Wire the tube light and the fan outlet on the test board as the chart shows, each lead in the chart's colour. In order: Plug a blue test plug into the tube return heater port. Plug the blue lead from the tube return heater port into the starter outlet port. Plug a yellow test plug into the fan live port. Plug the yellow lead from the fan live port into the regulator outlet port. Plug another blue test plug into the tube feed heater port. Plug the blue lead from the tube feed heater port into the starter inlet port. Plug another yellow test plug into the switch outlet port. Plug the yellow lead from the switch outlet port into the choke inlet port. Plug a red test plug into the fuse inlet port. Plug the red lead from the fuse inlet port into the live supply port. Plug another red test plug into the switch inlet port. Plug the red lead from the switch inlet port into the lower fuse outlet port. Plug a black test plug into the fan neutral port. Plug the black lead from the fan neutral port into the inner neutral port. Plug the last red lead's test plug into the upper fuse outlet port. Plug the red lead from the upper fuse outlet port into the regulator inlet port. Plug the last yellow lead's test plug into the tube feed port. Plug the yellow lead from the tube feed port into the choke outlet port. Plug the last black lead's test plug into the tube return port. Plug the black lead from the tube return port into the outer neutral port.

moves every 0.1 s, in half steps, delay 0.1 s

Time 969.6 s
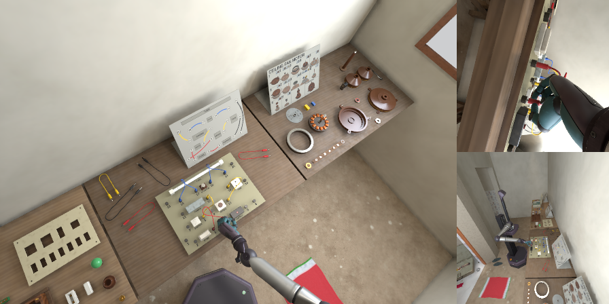C566 R522819300514548586402497517000t513536605i519556608m507545563r490543556l478542551e605753203

hold
R502514499
hold
hold
R504514500
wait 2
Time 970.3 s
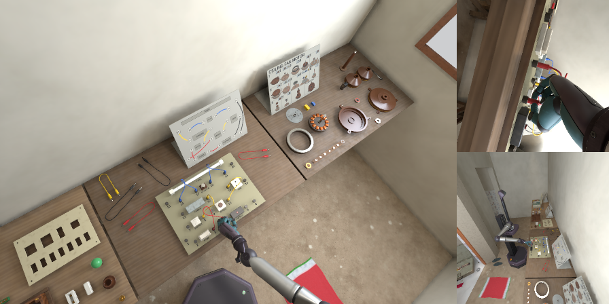C566 R523820300514549586402497517000t513536605i519556608m507545563r490543556l478542551e605754203

hold
R502510499
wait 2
R503506501i504482488
R503502501t506513494i503488492m500499502r500499502l500499501
R503500501t505502499i501499497m500498507r500499504l501499502
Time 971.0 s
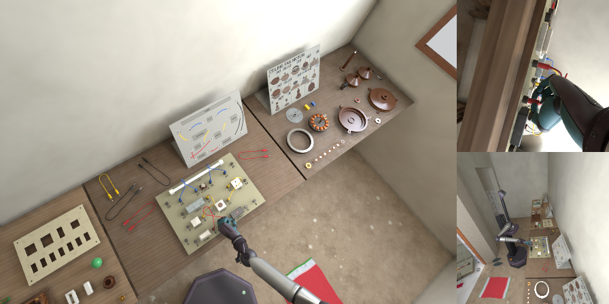C566 R523820300514549586402497517000t514536605i519556608m507545563r490543556l478542551e605753203

R504498500t504495501i499507500m500500508r500497507l501498507
R502496495t503494501i499508500m500499508r500498508
R499490492t502494502i499507501l500499505
R496480486m499499503r500501503l500499502
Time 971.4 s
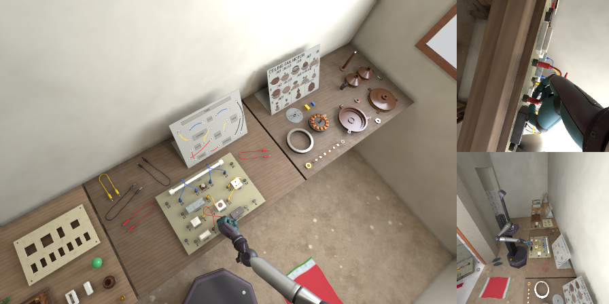C566 R523819300514549586402497517008t518531606i518564608m507543572r490540565l479540558e605752203

R496470485t500499500i500501500r500500501l500500501
R495458483t500501500i500499500r500500501l500500501
R497446482m500501501e504446494
R495440483
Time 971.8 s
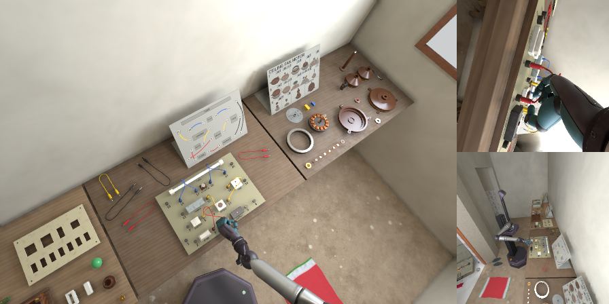C566 R523813297514549586402497517009t518530607i518564608m506543574r490540566l478539559e606746202

R496442486
R497460493
R498478496
hold
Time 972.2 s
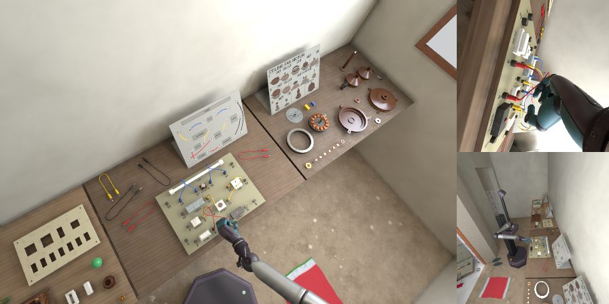C566 R522806296514549586402497517008t518530607i518564608m506544574r490540566l478539559e606737202

hold
hold
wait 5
R493486490494502501500
R487470480486504502500
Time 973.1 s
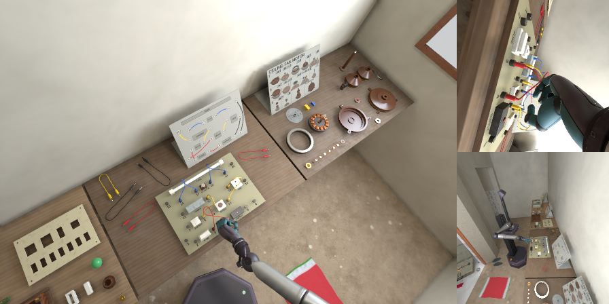C566 R522806295514549586402497517008t518530607i518564608m506544574r490540566l478539559e606736202

R473444468475508502500
R463430459468510503500e435318541
R448432455464514502500
R436444453461516506500
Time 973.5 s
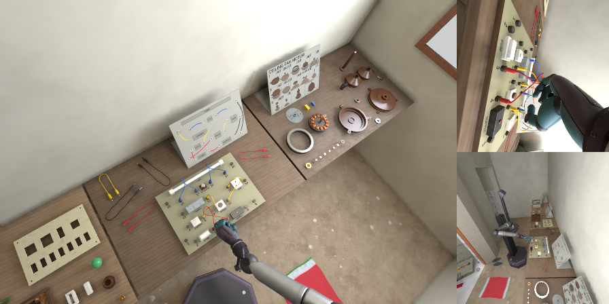C566 R518797290517560578402498522008t518530607i518564608m506544574r490540566l478539559e597710209

R423462457462518508500e389360552
R414476461463518509500
R404488463465520510500
R398492465468520512500e389432565
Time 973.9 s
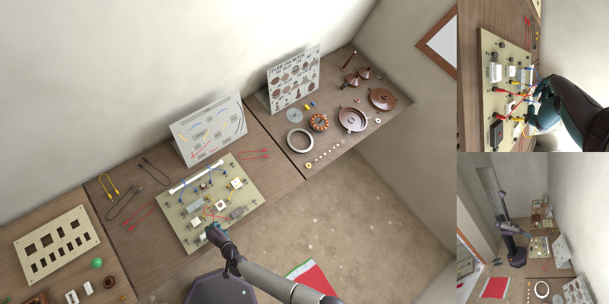C566 R506792283520576561405500532008t518531607i518564608m506544574r490540566l478539559e579689218

R394494467470520511500
R394494467472518512500e400462556
R394496467472518512500
R394496467473518514500e413482546
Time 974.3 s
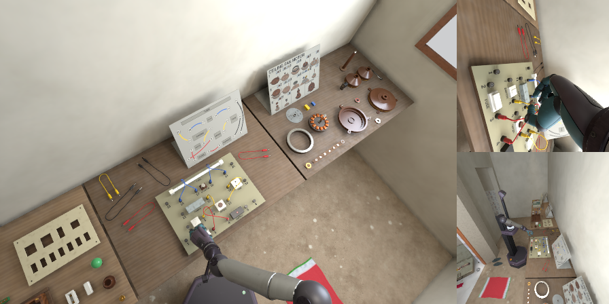C566 R488791277521587545409500542008t518531607i518564608m506544574r490540566l478539559e561681228

R393496468471516514500
R392496470470516517500e424496541
R390500477470514517500
R392504487471514519500
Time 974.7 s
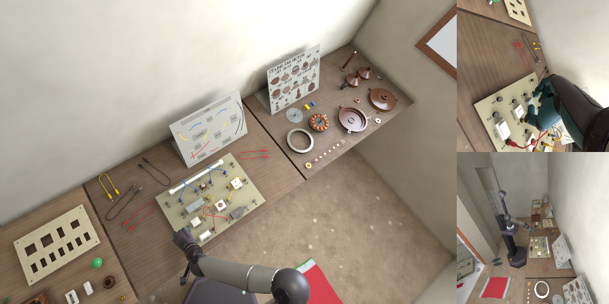C566 R473791272518594530413501549008t518531607i518564608m506544574r490540566l478539559e551679233

R393510498471512519500e444532557
R394512506473510518500
R394512513473510518500
R394512517476510519500e451552558
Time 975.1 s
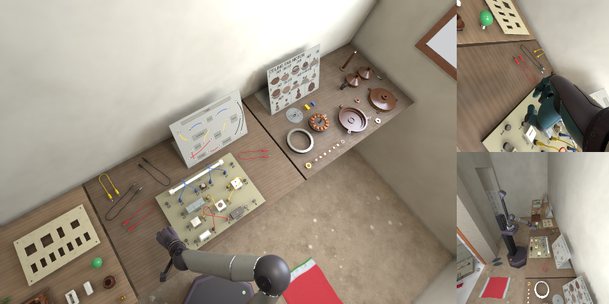C566 R452793271508599511417501556008t518531607i518564608m506544574r490540566l478539559e538685244

R396514521476510519500
R397518524476510519500
R402522529476510519500
R402526531476510521500e458582555
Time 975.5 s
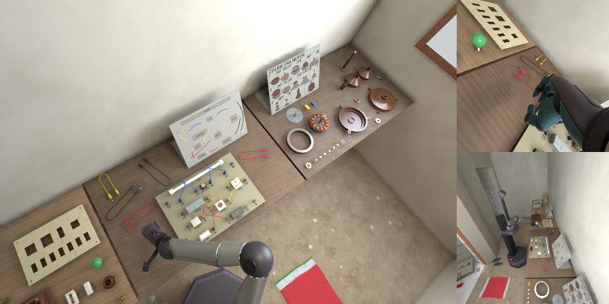C566 R436796274500600498420501560008t518531607i518564608m506544574r490540566l478539559e532692251

R404530535476510521500
R406536536475510524500
R410546539477510523500
R419558539479510522500
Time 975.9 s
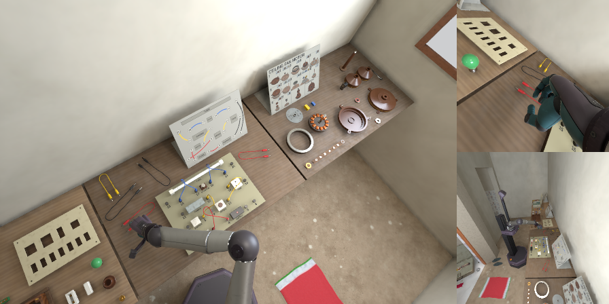C566 R417802279486597482424501565008t518531607i518564608m506544574r490540566l478539559e523710262

R432572535480510519500
R449584528482508519500
R468586518485506515500
R486582508490502513500
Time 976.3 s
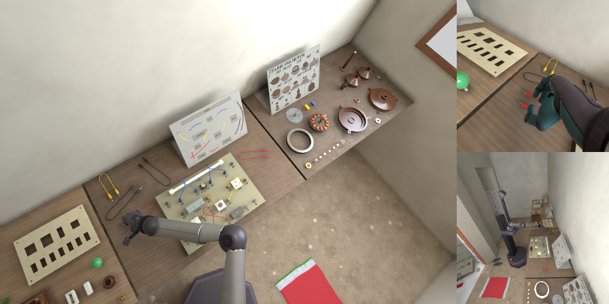C566 R405814285475592472427501569008t518531607i518564608m506544574r490540566l478539559e518729267

R497566503493502509500
R502548499496500506500
R503528501
hold
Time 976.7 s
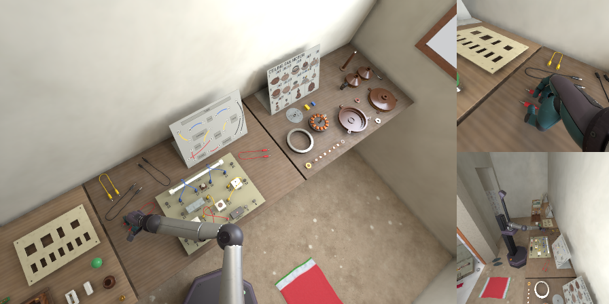C566 R404824285470590468428501569008t518531607i518564608m506544574r490540566l478539559e518739268

hold
hold
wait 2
R503498497
R503496497
